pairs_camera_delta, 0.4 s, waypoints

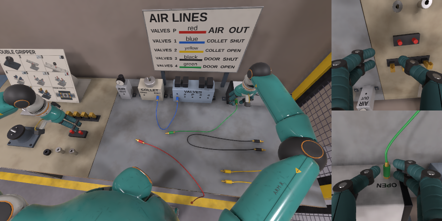R 354 -44 779, 9 39 92, -99 -4 11, 22, tips 0 -20 145, 12 19 146, -12 19 146. L -408 64 677, 11 45 88, -95 -20 22, 40, tips 0 29 145, 12 -28 147, -12 -28 146. Base. Camera 732, -8 -53 -85

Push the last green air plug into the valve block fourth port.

R: position x=-3 y=+3 z=-26 grip=-1 thumb thumb_x=+0 thumb_y=+0 thumb_z=+0 index index_x=+0 index_y=+0 index_z=+0 middle middle_x=+0 middle_y=+0 middle_z=+0 | L: grip=-1 thumb thumb_x=+0 thumb_y=+0 thumb_z=+0 index index_x=+0 index_y=-1 index_z=+0 middle middle_x=+0 middle_y=+0 middle_z=+0 | base forward=+0 left=+0 turn_left=+0.0
